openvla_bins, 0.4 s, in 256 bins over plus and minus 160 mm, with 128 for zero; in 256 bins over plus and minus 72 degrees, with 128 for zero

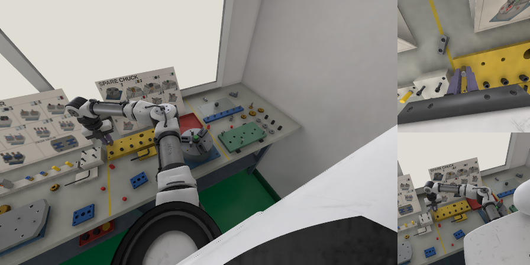R -466 49 688, 0 66 75, 90 -33 29, 12. Base. Head -26 49. Camera 1449, 0 -66 -75

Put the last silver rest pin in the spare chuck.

130 112 109 128 128 128 1 128 128 128 128 128
